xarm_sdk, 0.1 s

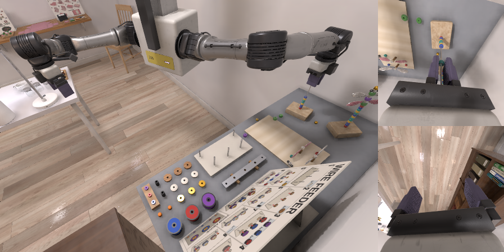R 559 -81 1087, 0 0 -100, 0 100 0, 94. L -122 716 986, 0 0 -100, -95 33 0, 13. Base. Camera 693 727 1450, -50 -48 -72, -61 79 -10
right.set_servo_cartesian([559.3, -81.3, 1087.2, -180.0, 0.0, -180.0])
right.set_gripper_position(850)
left.set_servo_cartesian([-122.4, 716.2, 985.8, -179.9, -0.3, -109.1])
left.set_gripper_position(119)
base.move(0.0, 0.0, 0.0)

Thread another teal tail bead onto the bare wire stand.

right.set_servo_cartesian([559.2, -81.3, 1087.1, -180.0, 0.0, -180.0])
left.set_servo_cartesian([-122.3, 716.3, 986.3, -180.0, -0.2, -109.1])
left.set_gripper_position(259)
base.move(-0.1, 0.0, 0.0)
